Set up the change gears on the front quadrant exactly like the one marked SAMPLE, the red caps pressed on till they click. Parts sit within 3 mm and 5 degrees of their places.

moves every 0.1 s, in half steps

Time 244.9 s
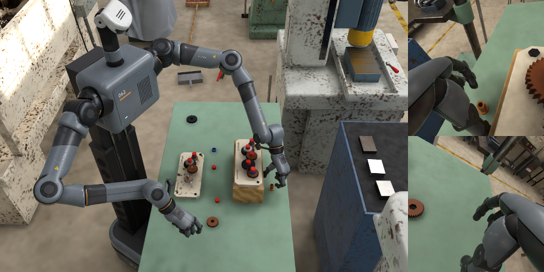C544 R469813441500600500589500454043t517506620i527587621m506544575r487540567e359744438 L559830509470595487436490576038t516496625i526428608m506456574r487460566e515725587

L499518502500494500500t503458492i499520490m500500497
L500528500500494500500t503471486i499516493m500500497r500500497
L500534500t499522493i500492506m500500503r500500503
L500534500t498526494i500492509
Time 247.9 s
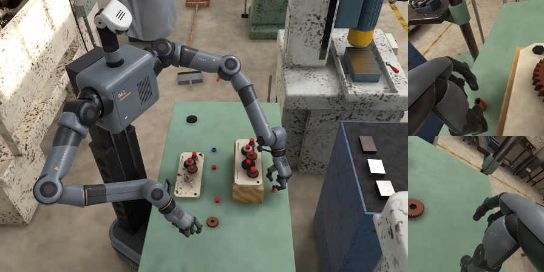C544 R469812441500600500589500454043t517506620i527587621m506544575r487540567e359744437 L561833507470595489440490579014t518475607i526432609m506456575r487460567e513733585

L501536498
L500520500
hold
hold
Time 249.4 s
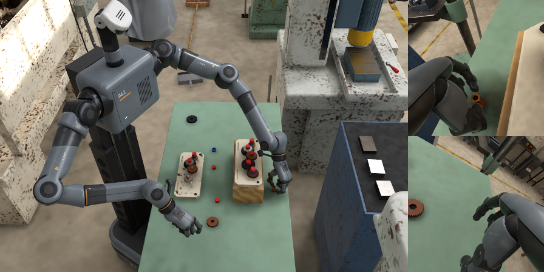C544 R468813441500600500589500454043t517506620i527587621m506544575r487540567e359744437 L561838506470595489441490580009t518471608i526436609m506456575r487460567e511739582

Li500505500
Li500505500
Lt500499500i500505500
Lt500498500i500505500
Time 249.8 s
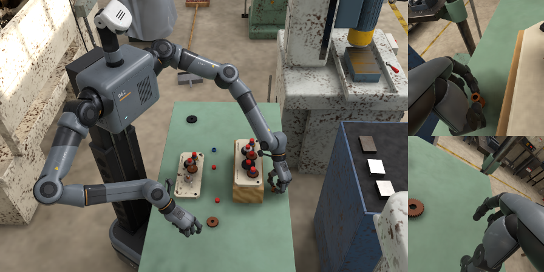C544 R468813441500600500589500454043t517506620i527587621m506544575r487540567e359744437 L561838506470595489441490580005t518470608i525441609m506456575r487460567e511739582

Lt500502500i500501500
L500496500t500498498i500503498m500500499r500500499
L500490500t501493497i500506496m500500497r500500497
L500476500t501489496i499508495
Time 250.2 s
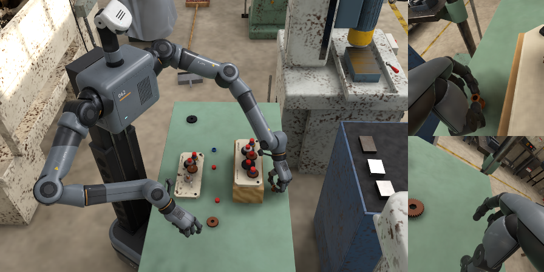C544 R469813441500600500589500454043t517506620i527587621m506544575r487540567e359744437 L561837506470595489441490580003t517468607i525443608m506456573r487460565e511738583

L498466499t501491497m500500497r500500497
L498456499500502500500t501490496i499510495m500500497r500500497e514458513
L499448497m500500497r500500497e514454513
L497432488500506500500m500500497r500500497e512446514
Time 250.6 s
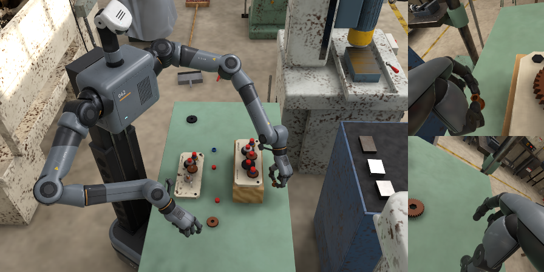C544 R468813441500600500589500454043t517506620i527587621m506544575r487540567e359744437 L561827506470595489442491581002t516468607i525443609m506456569r487460561e514729586

L487422475500510500500t502490496m500500497r500500497e511450509
L474430448498512499500e507460490
L460450425497512501500t503490496m500500497r500499498e501472461
L451472410497512501500e496488444
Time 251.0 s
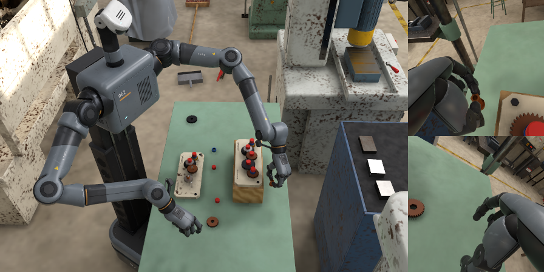C544 R468812441500600500589500454043t517506620i527587621m506544575r487540567e359744437 L555814493469595491449492586002t517468607i525443609m506456566r487459558e516720584

L444486407500512500500
L429496422498514499500m500499498r500499499
L415496444498514499500
L402498480498512499500
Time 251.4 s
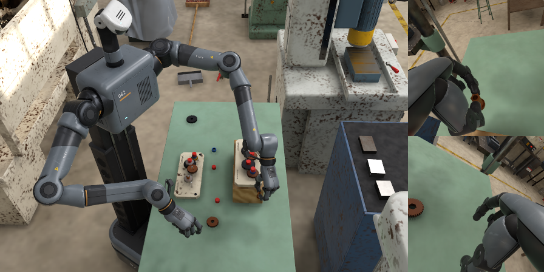C544 R469813441500600500589500454043t517506620i527587621m506544575r487540567e359744437 L539813478469595493458492590002t517468607i525443609m506455564r487458557e514718574

Re498500499 L397496506496512498500e497420481
L399500529498512499500
L408500537499512502500e463390428
L411502545499510502500e452408423
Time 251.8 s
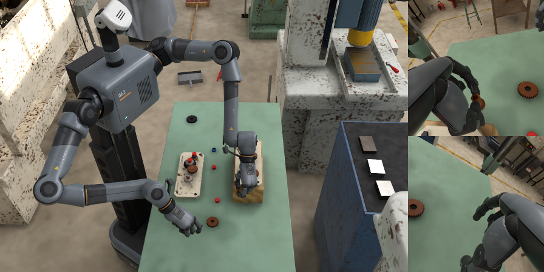C544 R468812441500600500589500454043t517506620i527587621m506544575r487540567e359744437 L518812484468595494466494594002t517468607i525443609m506455564r487458557e510698564

L409502551500510500500e457432447
L405502555501512498500e468452469
L401500554498514499500e472462475
L399502553498514499500
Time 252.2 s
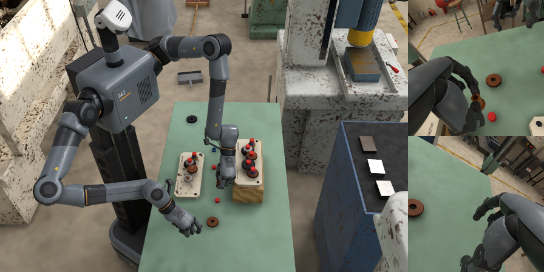C544 R469812441500600500589500454043t517506620i527587621m506544575r487540567e359744437 L497812495469595495474497596002t517468607i525443609m506455564r487458557e501685554

L400502551500512500500
L401504549500512500500
L404508548500514500500
L418520544500512500500
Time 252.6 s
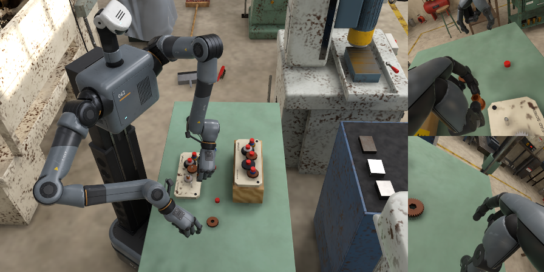C544 R468813441500600500589500454043t517506620i527587621m506544575r487540567e359744437 L476814506470595498483497598002t517468607i525443609m506455564r487458557e493681546

L438536534499510502500
L460542522499508502500
L482536507499506502500
L496522500
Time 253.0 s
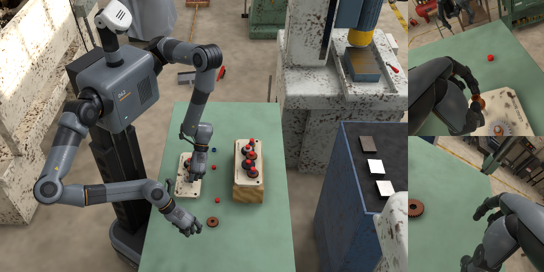C544 R469813441500600500589500454043t517506620i527587621m506544575r487540567e359744437 L469822510469595498488498599002t517468607i525443609m506455564r487458557e493688541

hold
hold
L499500502
hold
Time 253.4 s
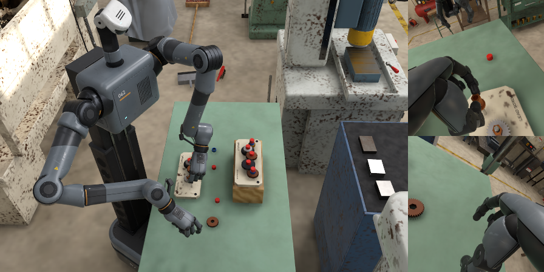C544 R468812441500600500589500454043t517506620i527587621m506544575r487540567e359744437 L469822510469595498488498599002t517468607i525443609m506455564r487458557e493690541

hold
L501506498498500504500
L501512498499500508500
L502518501
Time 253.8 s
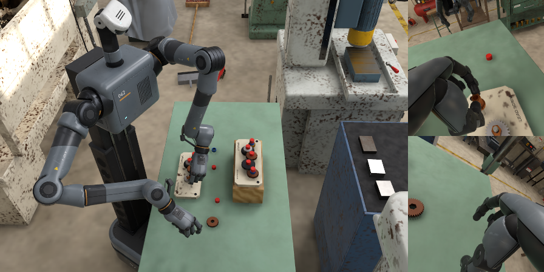C544 R468813441500600500589500454043t517506620i527587621m506544575r487540567e359744437 L469824510466594498488498599002t517468607i525443609m506455564r487458557e495692543

L501520503498500504500e519526512
L499514502e515518511
L500504500e505506504
hold
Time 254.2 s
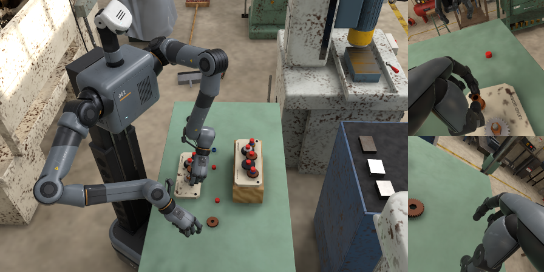C544 R469813441500600500589500454043t517506620i527587621m506544575r487540567e359744437 L469826510465593497488498599002t517468607i525443609m506455564r487458557e498695544

hold
L500516500i499511493r500499499
L500534500e513536505
L500538500e522542516
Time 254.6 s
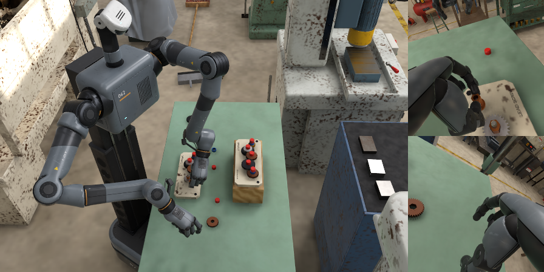C544 R468813441500600500589500454043t517506620i527587621m506544575r487540567e359744437 L469831510465593497488498599002t517468607i525443609m506455564r486457556e499699544

L500530500e516536513
L500518500e507522505
Le499506497
hold
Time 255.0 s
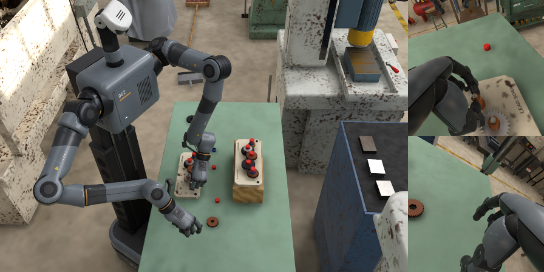C544 R468812441500600500589500454043t517506620i527587621m506544575r487540567e359744437 L469834510465593497488498599002t517468607i525443609m506455564r486457556e501704546

hold
Lt502492497i499508495
L500498500t501497499i500503498
Lt500501500i500499500
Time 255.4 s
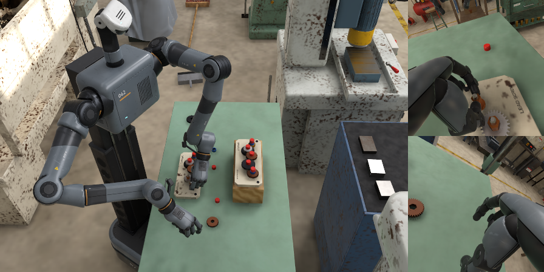C544 R469813441500600500589500454043t517506620i527587621m506544575r487540567e359744437 L469834510465593497488498599003t517468607i525443609m506455564r486457556e501703546

L500496500t500502500
L500494500t500502500i500498500
L500490500t500503500i500498500
L500478500t500505500i500493500m500500502r500501502
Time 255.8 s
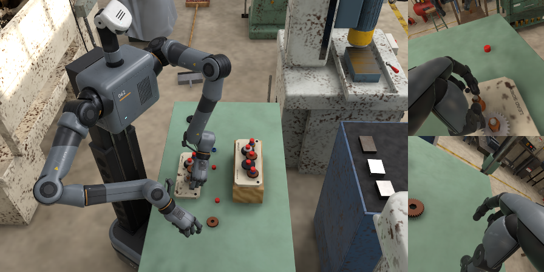C544 R468813441500600500589500454043t517506620i527587621m506544575r487540567e359744437 L469832510465593497488498599007t517471607i525441609m506455564r486457556e501702546

L504466495501500498500t500503500m500501505r500501505
L514458471501502492500t500501500m500502507r500501505
L528458444500502485500m500501507r500501505
L536472424502504481500m500500506r500501505
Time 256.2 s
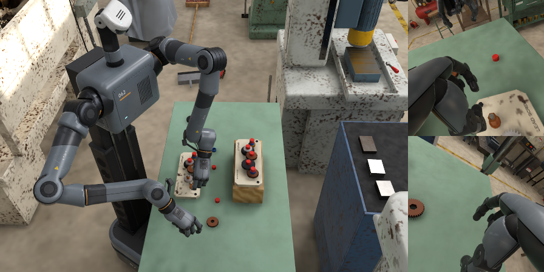C544 R468812441500600500589500454043t517506620i527587621m506544575r487540567e359744437 L474824502472596498489499599011t517473607i526435609m506457571r487459562e496693543

L541488413502504481500r500501505
L545496408500502478500e468500469
L548498407500502478500m500500501e466506468
L546500411500502480500m500500501e454514459
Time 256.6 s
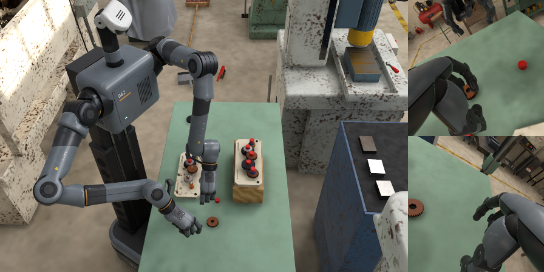C544 R469813441500600500589500454043t517506620i527587621m506544575r487540567e359744437 L484823482486599499491499600011t517473607i526435609m506456574r487459566e489692536

L545502415500502480500
L538504425501502483500
L529508441500502485500
L522516464498502488500
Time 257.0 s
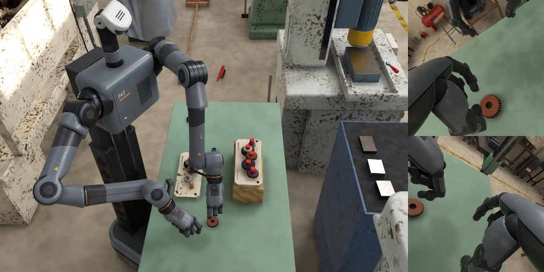C544 R468813441500600500589500454043t517506620i527587621m506544575r487540567e359744437 L492825467498600500493500600011t517473607i526435609m506456575r487459566e480697529

L512518481499502493500
L505512493500500496500
Le497506497
hold
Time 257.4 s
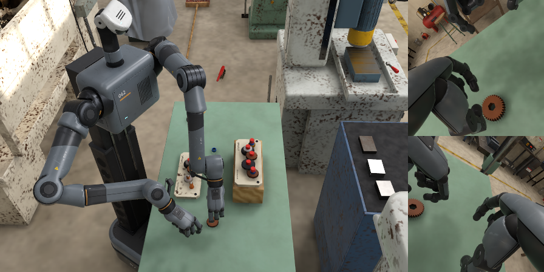C544 R468812441500600500589500454043t517506620i527587621m506544575r487540567e359744437 L493827466500600500493500600011t517473607i526435609m506456575r487459566e478700527

hold
L499512502500498500500t500503501i500497500
L501522503500496500500t500509502i501491500
L502530501t501511501i501486501
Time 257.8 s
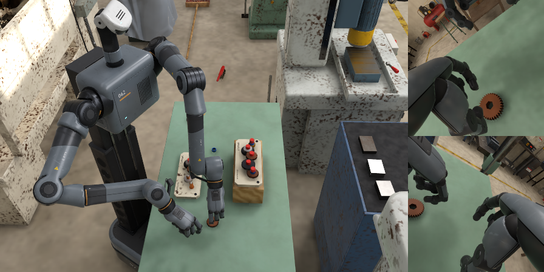C544 R468813441500600500589500454043t517506620i527587621m506544575r487540567e359744437 L493830466500600500491500600019t517478609i526429609m506456575r487459566e478703526

L501532498499498502500t500513505i501486505
L503536499498496504500t500509504
L504538500
L504538502
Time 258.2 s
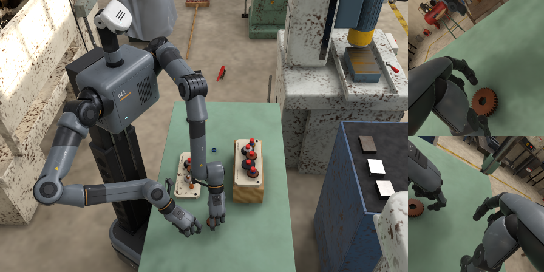C544 R468813441500600500589500454043t517506620i527587621m506544575r487540567e359744437 L494838466498600499489500599036t517489613i527418614m506456575r487459566e479710527

L501532503
L499518502
hold
hold
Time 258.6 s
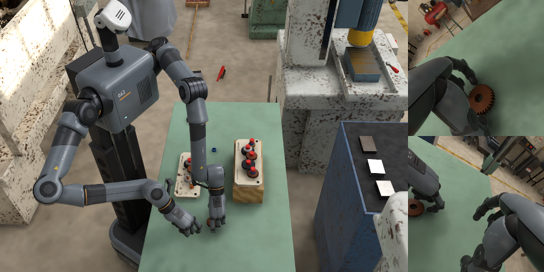C544 R468812441500600500589500454043t517506620i527587621m506544575r487540567e359744437 L494841466499600499489501599036t517490612i527418614m506456575r487459566e479714527

Lt500500501
Lt501496496i500503496
L497508501t500494495i499505495
L496508500i499505496
Lt500495498i500505498
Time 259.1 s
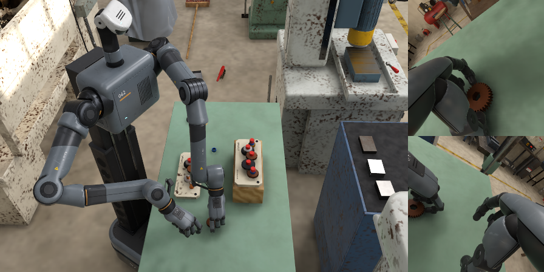C544 R469813441500600500589500454043t517506620i527587621m506544575r487540567e359744437 L494842466498600499489501599029t517484608i527422609m506456575r487459566e479715527

Lt500499501i500502500
Lt501494500i500507499m500500497r500500498
Lt501490499i499511497r500500497
Lt501488498i499511497m500500497
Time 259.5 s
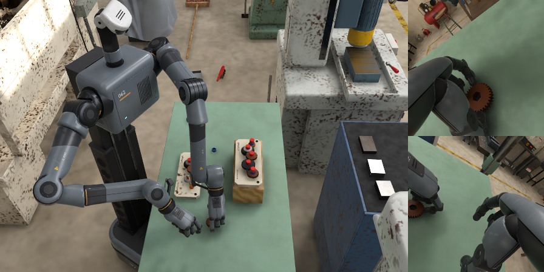C544 R468812441500600500589500454043t517506620i527587621m506544575r487540567e359744437 L494842466498600499489501599028t517484608i527424609m506456572r487459564e479715527

L500498500t501487497i499512496m500500497r500500497
L500496500i499512496m500500497r500500497
L498490499m500500497
L498476499t503488497m500500497r500500497
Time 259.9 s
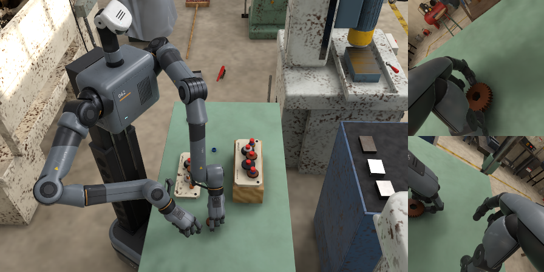C544 R468813441500600500589500454043t517506620i527587621m506544575r487540567e359744437 L493840466499600499489501599027t516483608i527424609m506456569r487459561e478714527

L497462501501502498500
L491440511502510496500m500500497r500499497
L484424523501520498500e526418522
L472430547500528500500m500500497r500499498e541418537
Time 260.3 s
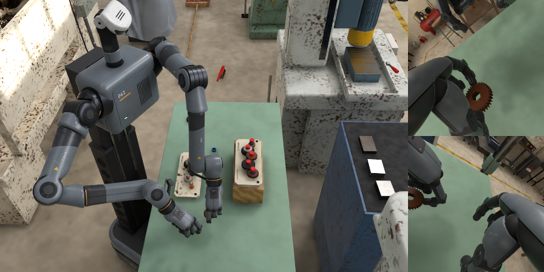C544 R468813441500600500589500454043t517506620i527587621m506544575r487540567e359744437 L491827469501600499499501600027t516483608i527424609m506456566r487458558e480701528

L458446569500532500500e539430541
L449468585500532500500
L446484592501532503500m500499499r500499499
L447492595501532503500
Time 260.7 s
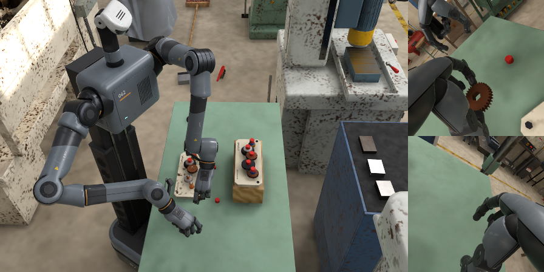C544 R468812441500600500589500454043t517506620i527587621m506544575r487540567e359744437 L480820487501600499522501597027t516483608i527424609m506456564r486458557e486689535

L450496592502530501500
L457502582502528501500
L465506568501522503500
L477510544501516503500
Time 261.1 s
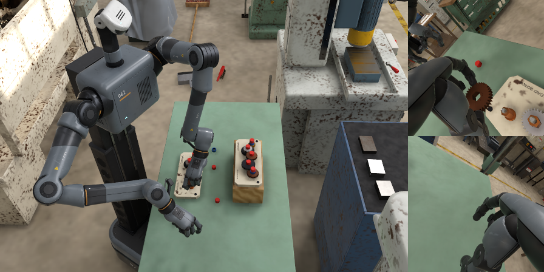C544 R468812441500600500589500454043t517506620i527587621m506544575r487540567e359744437 L472821503500600499540500592027t516483608i527424609m506455563r486457556e490686540

L485514524502510501500
L493510510
L497504503500502500500
hold
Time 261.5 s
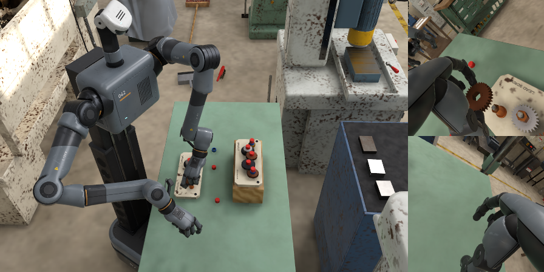C544 R468813441500600500589500454043t517506620i527587621m506544575r487540567e359744437 L470823505500600500543500590027t516483608i527424609m506455563r486457556e490687540

hold
hold
hold
L500510511500500504500
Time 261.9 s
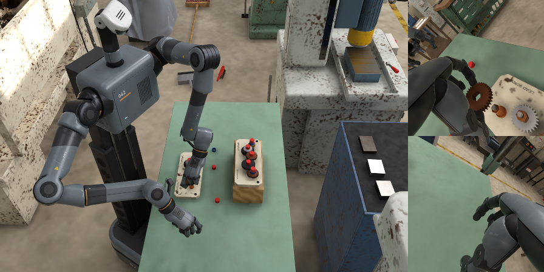C544 R468813441500600500589500454043t517506620i527587621m506544575r487540567e359744437 L470823505500600499543500590027t516483608i527424609m506455563r486457556e491687540

L500522522503500508500
L501530522
L503532514500500504500
L499530506
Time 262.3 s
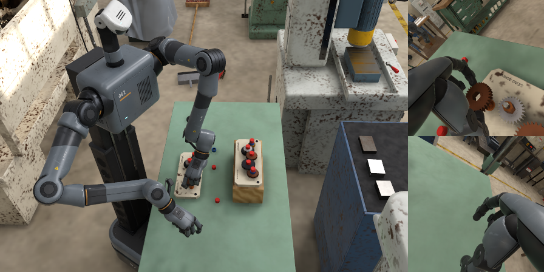C544 R469812441500600500589500454043t517506620i527587621m506544575r487540567e359744437 L470829509495600501543501590027t516483608i527424609m506455563r486457556e495694542

L498524504
L499514502
L500504500
hold
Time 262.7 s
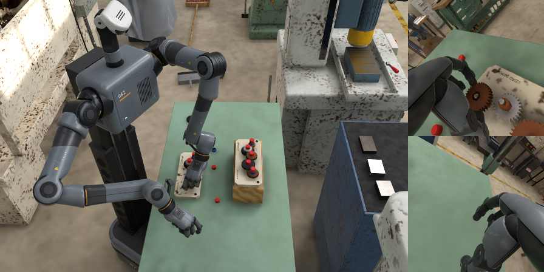C544 R468813441500600500589500454043t517506620i527587621m506544575r487540567e359744437 L470832509495600501543501590027t516483608i527424609m506455563r486457556e496697542

hold
L500510500e506512502
L500520500e512522507
L500522500e510524507
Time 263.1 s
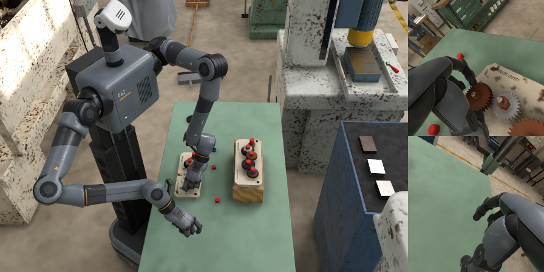C544 R468813441500600500589500454043t517506620i527587621m506544575r487540567e359744437 L470835509495600501543501590027t516483608i527424609m506455563r486457556e497700543

L500518500e511522509
L500510500
hold
hold
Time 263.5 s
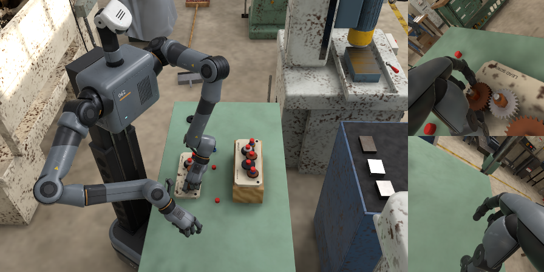C544 R468813441500600500589500454043t517506620i527587621m506544575r487540567e359744437 L470836509495600501543501590027t516483608i527424609m506455563r486457556e499702544

Lt504488498
Lt503491499i499510497
Lt501497499i500503499
L501498503t499500500i500499500
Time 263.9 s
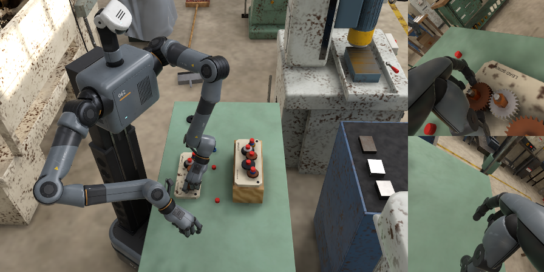C544 R468813441500600500589500454043t517506620i527587621m506544575r487540567e359744437 L470836509495600501543501590028t517483608i527423609m506455563r486457556e499702544

Lt499501500i500499500
L500496500t499502500i500499501
Lt500503501i500499502
L500490500t500505505i500496506m500500502r500501502
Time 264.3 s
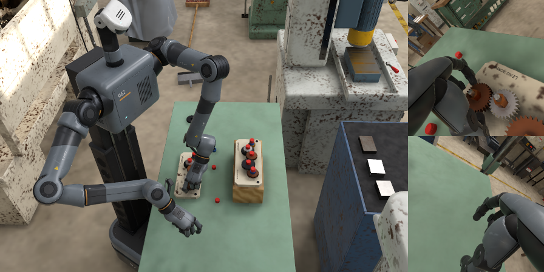C544 R468813441500600500589500454043t517506620i527587621m506544575r487540567e359744437 L470836510495600501543501590032t517486608i527420611m506455563r486457556e499702544

L500476500t500505505m500501506r500501505
L502460501i500498502m500502507r500503506
L506446511500492500500t500501501m500501507r500502506
L515442521501484498500i500501499m500500506r500501505
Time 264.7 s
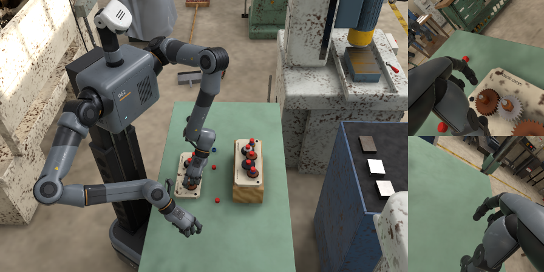C544 R468813441500600500589500454043t517506620i527587621m506544575r487540567e359744437 L472826511496600500539501592036t516490613i527418614m506457571r487460563e498694545

L530458543501474498500r500500504
L543478562501466498500t501500500e522476544
L552492572501464498500e548496577
L554500573500464500500e560508604
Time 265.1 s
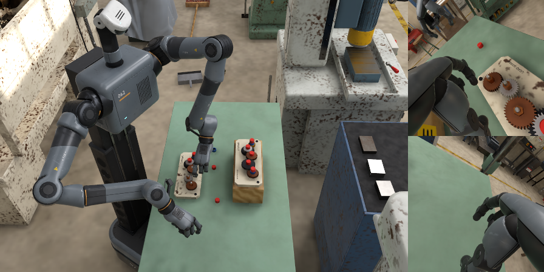C544 R468812441500600500589500454043t517506620i527587621m506544575r487540567e359744437 L481821524497600500516501599036t517490613i527418614m506456574r487460566e503687555

L551502574500464500500e556512619
L549500575503462499500e544514627
L543498577503462499500e531514633
L538500579501464498500e517514633
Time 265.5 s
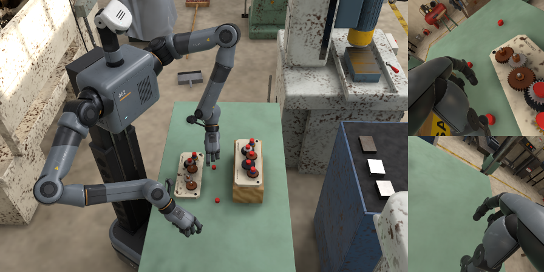C544 R469812441500600500589500454043t517506620i527587621m506544575r487540567e359744437 L491822540498600500488500599036t517490613i527418614m506456574r487460566e513690583

L532502583501464498500e502518638
L527500585501464498500e487518638
L515502587501462498500e474520632
L505504585501464498500e464520621
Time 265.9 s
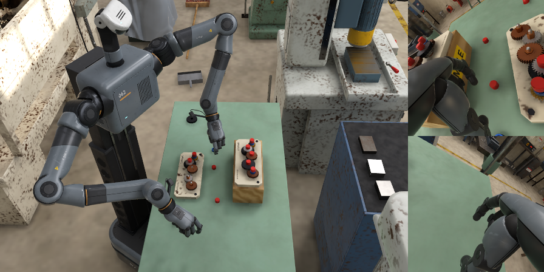C544 R469813441500600500589500454043t517506620i527587621m506544575r487540567e359744437 L496822559499600499461500592036t517490613i527418614m506456574r487460566e511694612

L499510574501468498500e465520592
L499516558501474498500e472520566
L500520537501480498500e484524539
L501520518500488500500e495522517
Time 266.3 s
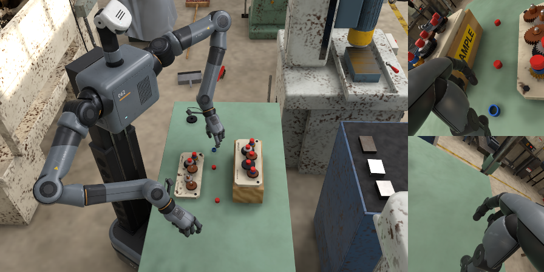C544 R468813441500600500589500454043t517506620i527587621m506544575r487540567e359744437 L495825570501600500445501584036t517490613i527418614m506456574r487460566e504699628

L502514505500494500500e500516504
hold
hold
hold
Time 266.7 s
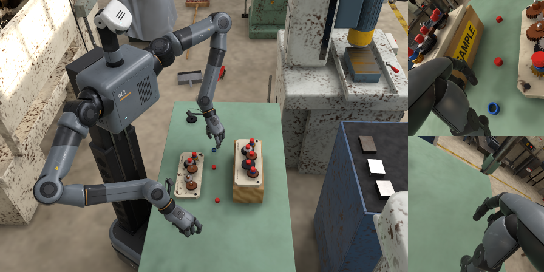C544 R468813441500600500589500454043t517506620i527587621m506544575r487540567e359744437 L496827570501600500444501583036t517490613i527418614m506456574r487460566e504701629

hold
L500512500t500497496i500503496e502512501
L500526500t500491495i499508495e504526500
L499534502t500493498i500501500e510532491
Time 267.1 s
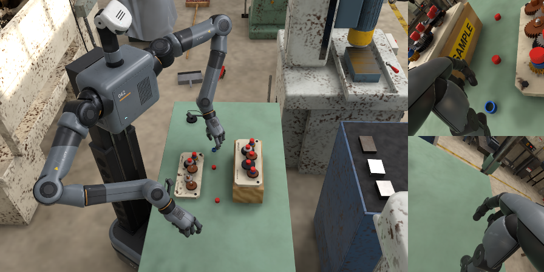C544 R468813441500600500589500454043t517506620i527587621m506544575r487540567e359744437 L496830570500600500444500583028t517484609i527423610m506456574r487460566e505703629

L501536503t500496499i500503499m500500499r500500499e513532486
L500540500t500501499i500500499m500500501r500500501e513534484
L500542500t500500498i500506497e512540481
L500536500t500498499i500502499m500500501r500500501
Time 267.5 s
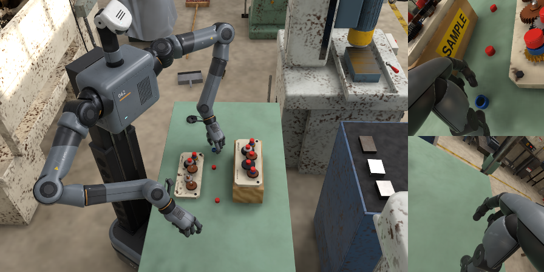C544 R468812441500600500589500454043t517506620i527587621m506544575r487540567e359744437 L496839570500600500444500583026t517483608i526426609m506456575r487460567e508711625

L500528500t500495499i500504499
L500514500i500504500
Lt500500499i500502500
L499500502t500497499i500505498m500500498r500500498
